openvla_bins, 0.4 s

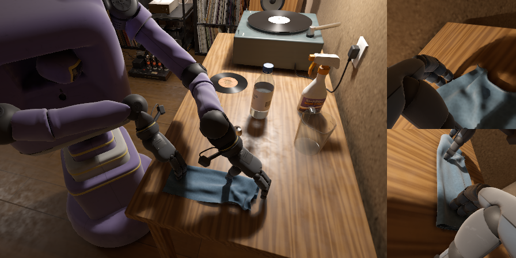R -73 107 688, 2 71 70, 71 49 -51, 83, tips 17 -11 104, 26 92 106, 7 92 106. L 144 155 625, 8 74 66, -88 -25 40, 83, tips 17 6 104, 26 -92 106, 7 -92 106. Camera 566, -4 -72 -69

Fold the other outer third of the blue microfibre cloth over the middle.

128 121 117 128 127 127 175 128 142 129 128 118 127 128 118 127 128 122 121 128 128 128 163 129 116 130 128 140 128 128 139 128
